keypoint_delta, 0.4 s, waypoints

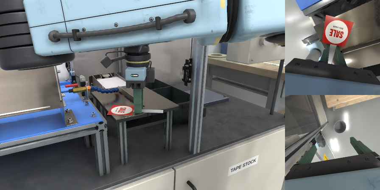R 742 48 870, 0 100 0, 89 0 45, 110. L -14 232 561, 0 100 0, 12 0 99, 20. Camera 402, 0 33 94, 100 1 0

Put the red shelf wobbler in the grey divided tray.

R500500500 L500496500499501496501501504
